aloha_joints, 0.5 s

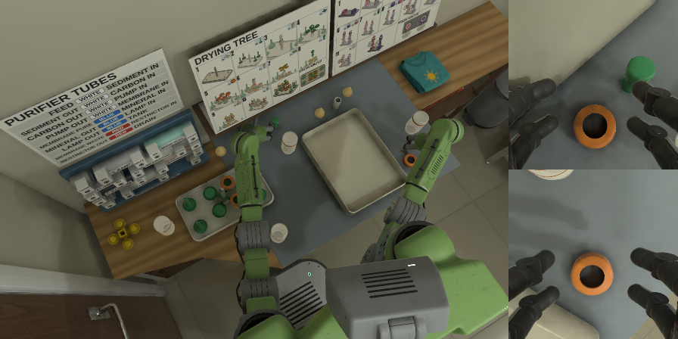R joints 59 -4 79 29 40 -117 124, 345 -624 67, 8 -11 -99, -79 -61 0, 65, tips 18 -40 147, 18 40 146, -18 40 146, -18 -40 146. L joints -23 33 31 30 36 -65 80, 725 -140 77, 47 -47 -74, -71 -71 0, 64, tips 18 40 147, 18 -40 146, -18 -40 146, -18 40 146. Torso joints 733. Base. Camera 170 171 1397, 29 -15 -95, -47 -88 -1
[-0.393, 0.579, 0.549, 0.518, 0.627, -1.143, 1.401, 0.51, 0.018, 0.040, 0.147, 0.018, -0.040, 0.146, -0.018, -0.040, 0.146, -0.018, 0.040, 0.146, 1.024, -0.071, 1.378, 0.499, 0.701, -2.051, 2.156, 0.51, 0.018, -0.040, 0.147, 0.018, 0.040, 0.146, -0.018, 0.040, 0.146, -0.018, -0.040, 0.146, 0.733, 0.000, 0.000, 0.000]

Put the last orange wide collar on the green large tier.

[-0.395, 0.610, 0.485, 0.495, 0.618, -1.074, 1.359, 0.51, 0.018, 0.040, 0.146, 0.018, -0.040, 0.146, -0.018, -0.040, 0.146, -0.018, 0.040, 0.146, 1.026, -0.077, 1.331, 0.513, 0.667, -1.990, 2.119, 0.52, 0.018, -0.041, 0.147, 0.018, 0.041, 0.146, -0.018, 0.040, 0.146, -0.018, -0.041, 0.146, 0.733, 0.000, 0.000, 0.000]
